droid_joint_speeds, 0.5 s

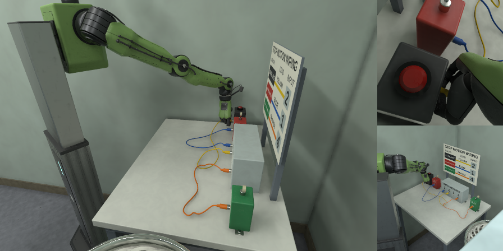R joints 54 17 16 -74 145, 615 -381 898, 49 9 -87, -79 -37 -49, 1, tips 15 35 105, 19 57 108, 6 44 63, -10 43 56. Torso joints 854. Base. Camera -275 -969 1406, 62 64 -45, 71 -70 -2

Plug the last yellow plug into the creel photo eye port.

[-0.14, -0.01, 0.29, -0.19, 0.03, 1.00, 0.000, 0.000, 0.000, 0.000, 0.000, 0.000, 0.000, 0.000, 0.000, 0.000, 0.000, 0.000, 0.000, 0.000, 0.000, 0.000]
